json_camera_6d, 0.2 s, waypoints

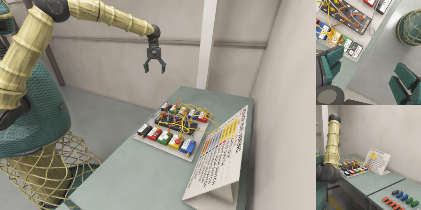R -19 -223 972, 4 89 46, -96 -9 25, 100. Base. Camera 1510, -5 -85 -52
{"arm": {"position": [-0.019, -0.223, 0.972], "rotation": [-0.265, 0.455, -0.850, -0.964, -0.091, 0.252], "gripper": 0.100}, "base": [0.000, 0.000, 0.000]}

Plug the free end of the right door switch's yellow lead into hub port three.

{"arm": {"position": [-0.055, -0.240, 0.994], "rotation": [-0.271, 0.506, -0.819, -0.962, -0.107, 0.252], "gripper": 0.100}, "base": [0.000, 0.000, 0.000]}
